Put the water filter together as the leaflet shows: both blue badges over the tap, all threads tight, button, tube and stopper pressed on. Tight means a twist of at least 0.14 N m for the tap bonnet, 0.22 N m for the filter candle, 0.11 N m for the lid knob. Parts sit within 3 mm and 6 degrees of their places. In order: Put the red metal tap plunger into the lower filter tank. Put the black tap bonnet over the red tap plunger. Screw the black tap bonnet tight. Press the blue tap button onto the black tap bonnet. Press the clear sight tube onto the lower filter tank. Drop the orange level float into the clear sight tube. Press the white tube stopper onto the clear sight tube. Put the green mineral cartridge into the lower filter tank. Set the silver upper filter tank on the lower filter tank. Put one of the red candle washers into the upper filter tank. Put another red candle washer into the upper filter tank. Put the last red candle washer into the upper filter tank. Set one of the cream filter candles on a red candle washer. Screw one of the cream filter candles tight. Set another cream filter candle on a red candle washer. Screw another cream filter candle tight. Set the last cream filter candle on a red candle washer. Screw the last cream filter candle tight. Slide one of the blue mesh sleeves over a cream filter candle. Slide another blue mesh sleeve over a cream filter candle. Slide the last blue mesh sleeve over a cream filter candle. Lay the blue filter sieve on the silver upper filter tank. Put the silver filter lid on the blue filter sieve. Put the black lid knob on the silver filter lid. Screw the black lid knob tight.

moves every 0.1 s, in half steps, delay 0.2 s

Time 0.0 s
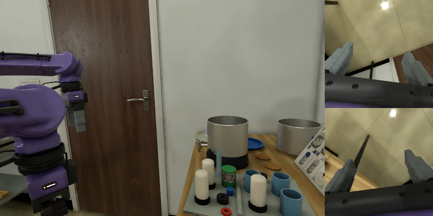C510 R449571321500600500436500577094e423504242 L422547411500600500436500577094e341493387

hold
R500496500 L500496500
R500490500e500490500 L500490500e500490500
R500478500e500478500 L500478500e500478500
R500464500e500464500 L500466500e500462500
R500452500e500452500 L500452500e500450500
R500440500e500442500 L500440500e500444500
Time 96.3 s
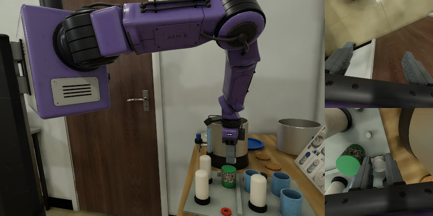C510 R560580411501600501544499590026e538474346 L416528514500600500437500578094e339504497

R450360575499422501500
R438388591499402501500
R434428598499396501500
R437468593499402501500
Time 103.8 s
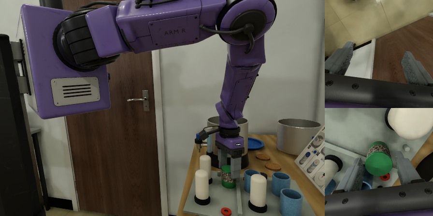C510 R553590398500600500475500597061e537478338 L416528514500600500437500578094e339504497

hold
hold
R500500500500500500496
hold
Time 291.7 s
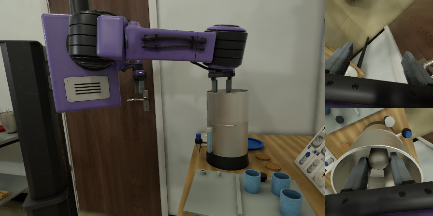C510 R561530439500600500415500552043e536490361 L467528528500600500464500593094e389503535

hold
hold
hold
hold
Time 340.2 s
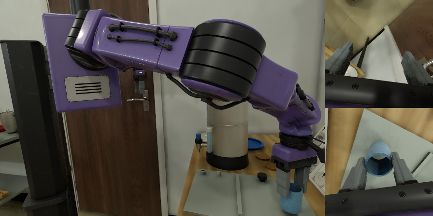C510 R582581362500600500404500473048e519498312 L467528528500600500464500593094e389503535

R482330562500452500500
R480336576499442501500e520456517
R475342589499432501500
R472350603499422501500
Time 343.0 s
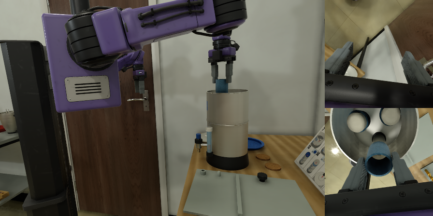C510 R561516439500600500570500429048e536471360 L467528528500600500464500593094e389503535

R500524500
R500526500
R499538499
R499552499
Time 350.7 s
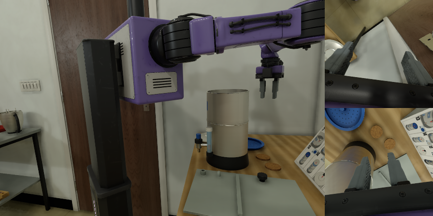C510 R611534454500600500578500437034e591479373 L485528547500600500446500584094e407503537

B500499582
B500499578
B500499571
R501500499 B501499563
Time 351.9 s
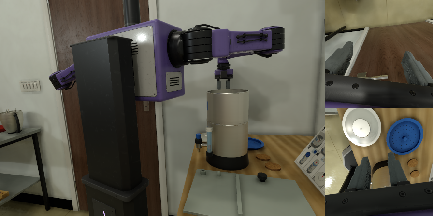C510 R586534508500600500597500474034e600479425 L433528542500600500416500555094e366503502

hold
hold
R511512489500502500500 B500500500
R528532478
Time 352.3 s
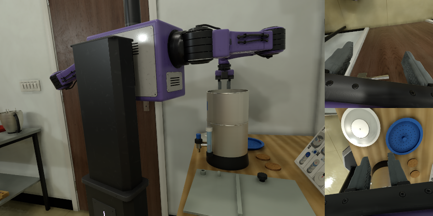C510 R586535508500600500596500473034e600479425 L434528542500600500416500555094e366503502

R547568462500506500500
R560600452500506500500
R566626447500508500500
R567640445500508500500
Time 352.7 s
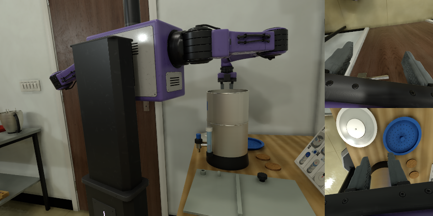C510 R591543504500600500596500471034e601482421 L434528542500600500416500555094e366503502

R567648445500508500500
R566650447501508499500
R560646450501508499500
R554636455
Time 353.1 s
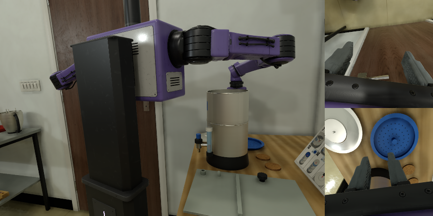C510 R602564496499600500594500467034e602490414 L434528542500600500416500555094e366503502

R541614465501506499500e493550487
R529590475
R516556487
hold
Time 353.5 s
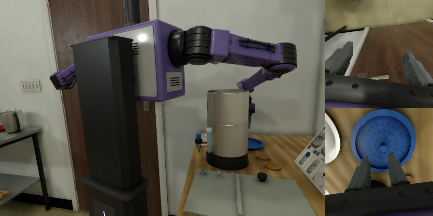C510 R609583490500600500593500464034e602498412 L434528542500600500416500555094e366503502

R503510497
hold
hold
hold
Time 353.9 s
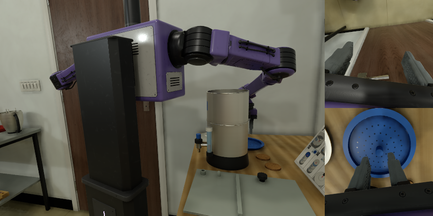C510 R610587489500600500593500464034e601499412 L434528542500600500416500555094e366503502

R500520500
R500540500
R499558499
R499564499
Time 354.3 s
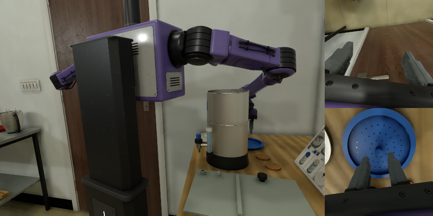C510 R610589489500600500593500464034e601500412 L434528542500600500416500555094e366503503

R500556500
R500546500
R500528500
R499516499
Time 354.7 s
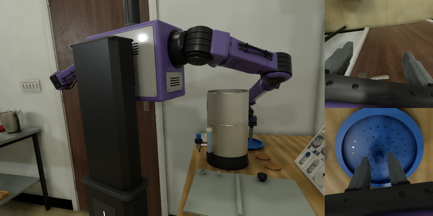C510 R610598489500600500593500464034e600504415 L434528542500600500416500555094e366503503

hold
hold
hold
R500500500500500500479
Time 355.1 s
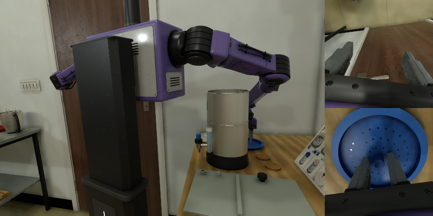C510 R610600489500600500593500464034e599505415 L434528542500600500416500555094e366503503

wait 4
R500498500500500500495
hold
hold
hold
R500472500
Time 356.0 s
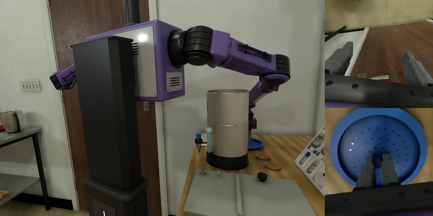C510 R610600489500600500593500464017e599505415 L434528542500600500416500555094e366503503

R500442500
R501398501
R500364500
R500340500
R499326499
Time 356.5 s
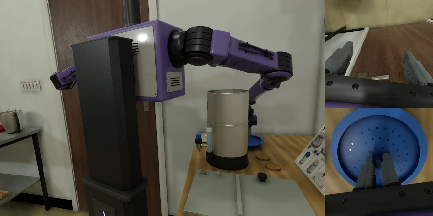C510 R610591489500600501593500464017e601499412 L434528542500600500416500555094e366503503

R499322499e510436470
R499318499
R494318497
R490318496499498501500
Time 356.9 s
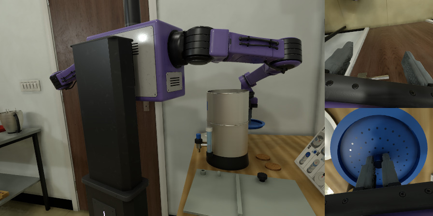C510 R610565489500600501593500464017e603489406 L434528542500600500416500555094e366503503

R479320490499496501500
R466322486499494501500
R445330478499490501500
R425340470497486500500
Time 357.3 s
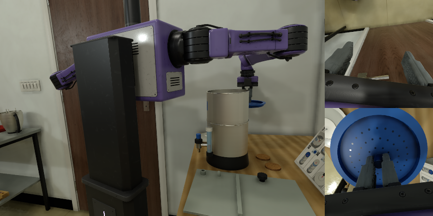C510 R608538488500600501594500465017e604479403 L434528542500600500416500555094e366503502

R400362458497480500500
R379386448497476500500e495468477
R358422438499474501500
R348454434499472501500
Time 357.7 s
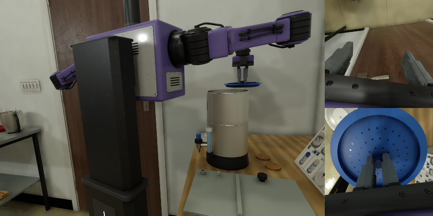C510 R597515484501600501596500472017e603471400 L434528542500600500416500555094e366503502

R346492432499472501500
R356518436499472501500
R384536448499478501500
R415542462499484501500
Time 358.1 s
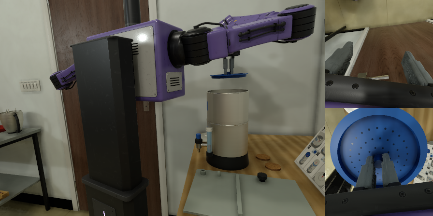C510 R575507474501600501599499485017e602471396 L434528542500600500416500555094e366503503

R451532478
hold
hold
hold
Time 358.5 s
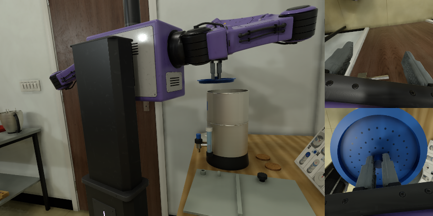C510 R562513468501600500600499494017e603472396 L434528542500600500416500555094e366503503

hold
B500500499
B500500489
B500500471
R501496499 L503494500 B500500452
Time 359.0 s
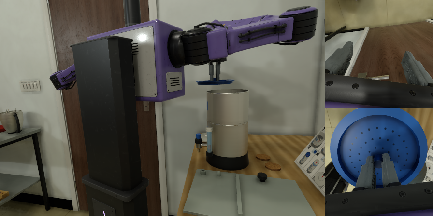C510 R562513468500600500600500494017e603473395 L434528542500600500416500555094e367503503

B500500441
R503496494 B500500440
B500500448
R499498499 B500500466
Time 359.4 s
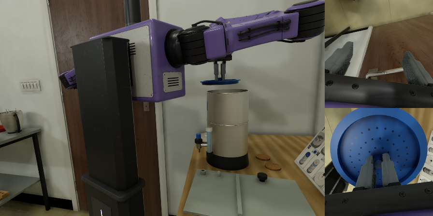C510 R567513456500600500598500481017e597472376 L450528546500600500424500565094e380502518

hold
R497504506 L494506503
L496506501
hold
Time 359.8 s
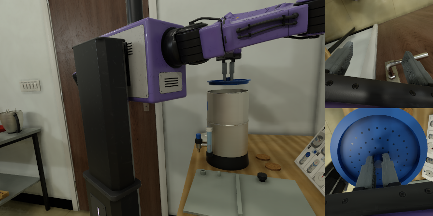C510 R570513447500600500596500473017e594472368 L461528547500600500430500571094e386502523

hold
hold
hold
hold
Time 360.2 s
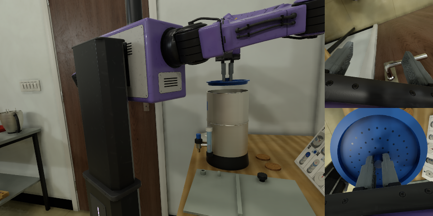C510 R570514448500600500596500473017e594473369 L460528547500600500430500571094e385503522

R497508500
R497514497
R497514497
hold
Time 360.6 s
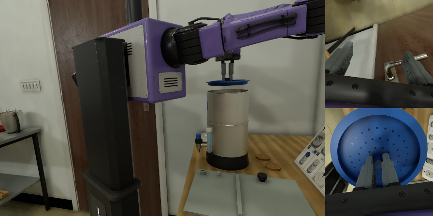C510 R569514448500600500596500473017e594473369 L460528547500600500430500571094e385503522

R499504499
hold
hold
hold
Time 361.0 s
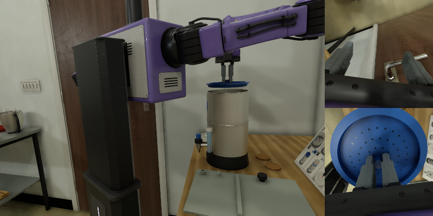C510 R569516447500600500596500474017e594473368 L460528547500600500430500571094e385503522

hold
R501504499
R501508499
R501512499
R500514500497500500500
R500516500
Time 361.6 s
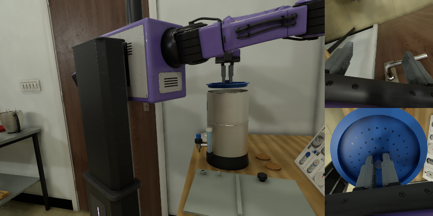C510 R569516447500600500596500474017e594474368 L460528547500600500430500571094e385503522

R500516500
R500514500500500500500
R500512500
R500510500
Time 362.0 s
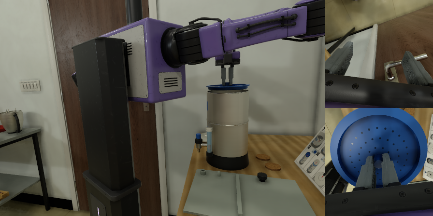C510 R569519447500600499596499474017e595474369 L460528547500600500430500571094e385503522

R500510500
R500512500
R500514500
R500514500
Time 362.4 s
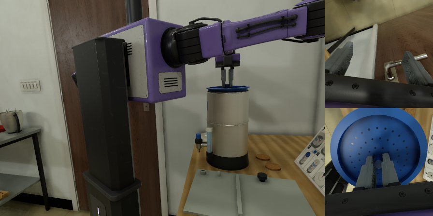C510 R569521447500600499596500474017e595475368 L460528547500600500430500571094e385503522

R500516500
hold
R501500501500500500500
R501494501
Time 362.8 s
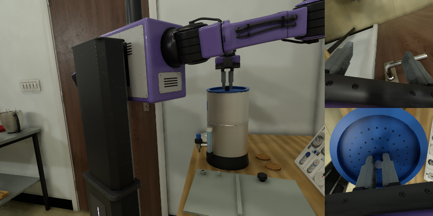C510 R569522447500600499596499473017e595475368 L460528547500600500430500571094e385503522

hold
hold
hold
hold
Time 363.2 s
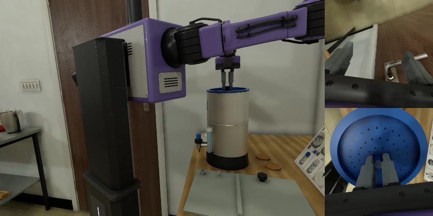C510 R569522447500600499596500473017e595475368 L460528547500600500430500571094e385503522

R500484500
R500472500
R500464500
R500464500
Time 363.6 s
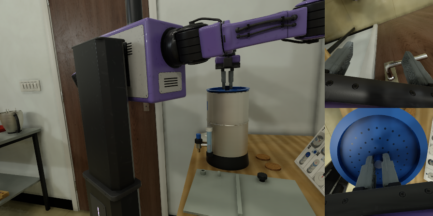C510 R569521447500600499596499473017e595475368 L460528547500600500430500571094e385503522

R500474500
hold
hold
hold
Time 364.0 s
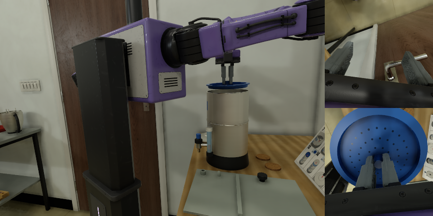C510 R569516447501600500596499473017e594473368 L460528547500600500430500571094e385503522

hold
R499502499499498501500
R499506499
R497512500496500501500
R499514501496500501500
R499516501
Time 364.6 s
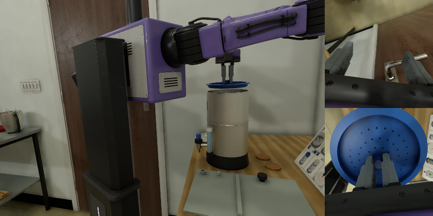C510 R569516447500600499597500474017e595473369 L460528547500600500430500571094e385503522

R500516500
R499514499
R500512497
R500510500
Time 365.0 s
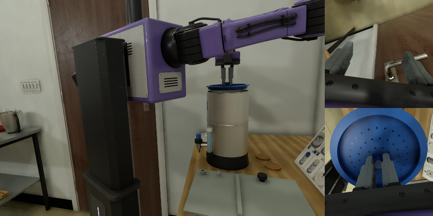C510 R569519447499600497597500474017e595474369 L460528547500600500430500571094e385503522

R500510500
R500510500
R500512500
R500514500
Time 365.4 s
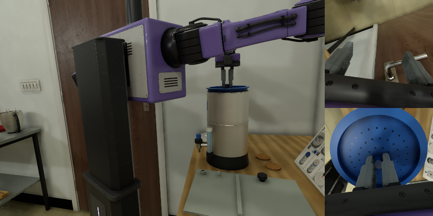C510 R569520447499600497597500474017e595474369 L460528547500600500430500571094e385503522

R500514500
R500512500
R500508500
hold
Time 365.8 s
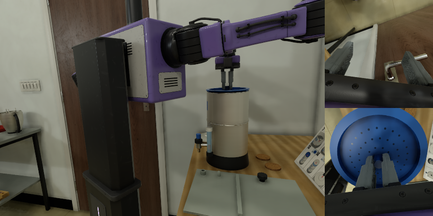C510 R569523447499600497597500474017e595475369 L460528547500600500430500571094e385503522

hold
hold
R500502500499500499514
R500502500499500499513
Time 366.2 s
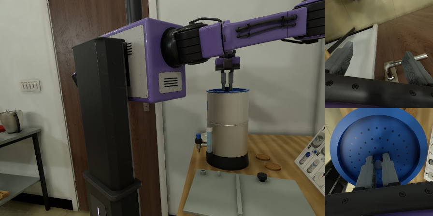C510 R569523447499600498597500474017e595475369 L460528547500600500430500571094e385503522

hold
hold
hold
hold
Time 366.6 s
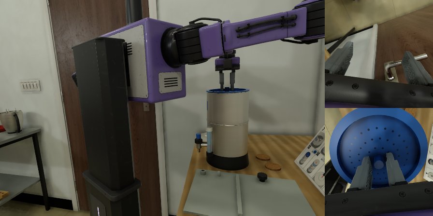C510 R569524447500600497597499474030e595475369 L460528547500600500430500571094e385503522

hold
Re496474496
Re492456494
Re487438493
R499498499e485434493
Re480428494
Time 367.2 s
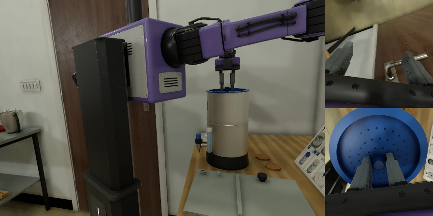C510 R569524447500600497597499474030e594470369 L460528547500600500430500571094e385503522

Re477426497
Re473424498
Re469420503
Re463414505
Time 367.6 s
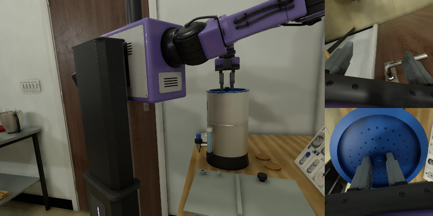C510 R569524447500600497597499474030e591459368 L460528547500600500430500571094e385503522

Re456408510
Re448404515
Re439402521
Re430400526
